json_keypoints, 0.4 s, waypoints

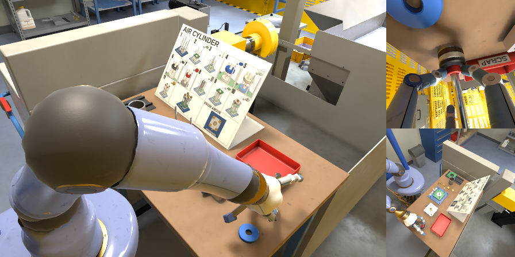R 471 -260 57, 65 -7 -76, 59 66 45, 67, tips 0 -15 147, 23 15 150, -71 41 147. Base. Camera 1 -407 646, 57 52 -64, 69 -72 3
{"arm": {"points": [392.9, -252.6, 147.8, 445.3, -289.3, 37.3, 496.9, -231.6, 76.9], "thumb": [0.0, -15.1, 146.9], "index": [23.0, 14.6, 150.0], "middle": [-71.1, 40.9, 146.7]}, "base": [0.0, 0.0, 0.000]}

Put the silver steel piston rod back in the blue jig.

{"arm": {"points": [393.8, -252.7, 147.0, 450.9, -284.2, 40.2, 493.1, -237.0, 72.5], "thumb": [0.0, -7.7, 145.5], "index": [18.3, 9.5, 148.4], "middle": [-71.1, 40.8, 146.7]}}
